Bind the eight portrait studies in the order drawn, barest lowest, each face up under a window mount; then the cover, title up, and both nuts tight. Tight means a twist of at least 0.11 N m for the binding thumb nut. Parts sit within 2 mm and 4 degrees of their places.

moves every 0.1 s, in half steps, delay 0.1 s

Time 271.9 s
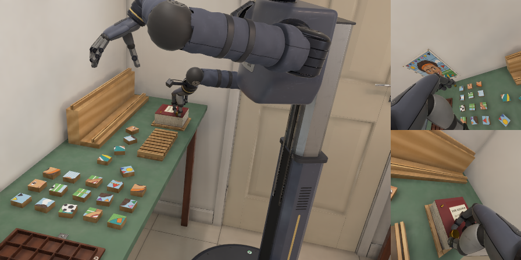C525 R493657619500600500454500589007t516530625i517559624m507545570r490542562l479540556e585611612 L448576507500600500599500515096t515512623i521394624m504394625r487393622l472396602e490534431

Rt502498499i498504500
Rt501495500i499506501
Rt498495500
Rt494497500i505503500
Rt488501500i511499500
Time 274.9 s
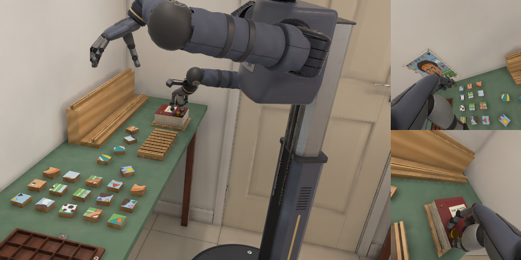C525 R494657619500600500454500589002t503533625i528554624m507545570r490542562l479540556e585610612 L449576507500600500599500515096t515512623i521394624m504394625r487393622l472396602e490534431

Ri497497499
Rt507506499i497498499
R498500502t508506499i496498499
Rt509506498i495498498
Rt510506498i495498498
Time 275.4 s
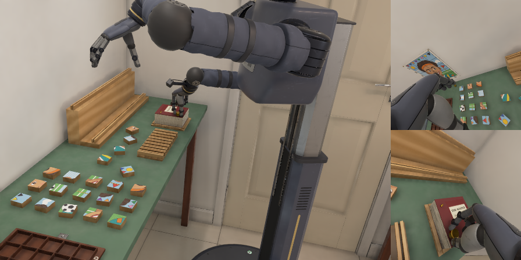C525 R494657618500600500454500589005t507531625i523557625m507545570r490542562l479540556e585611612 L449576507500600500599500515096t515512623i521394624m504394625r487393622l472396602e490534431

Rt510507498i495497498
Rt509508497i496496498
Rt507508498i497495499
Rt503500499i497502500
Rt501497500i498504500
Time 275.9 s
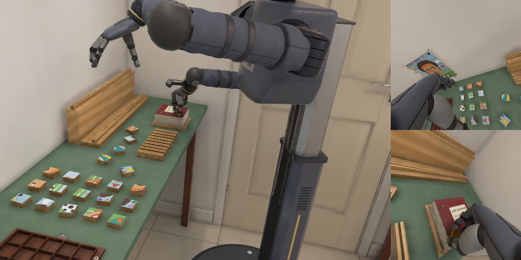C525 R493657619500600500454500589007t518530625i517560625m507545570r490542562l479540556e585611612 L448576507500600500599500515096t515512623i521394624m504394625r487393622l472396602e490534431

Rt500495500i498506500
Rt498496500i500505500
Rt493498500i506502500
Rt487502500i512498500
Rt486506500i514494500
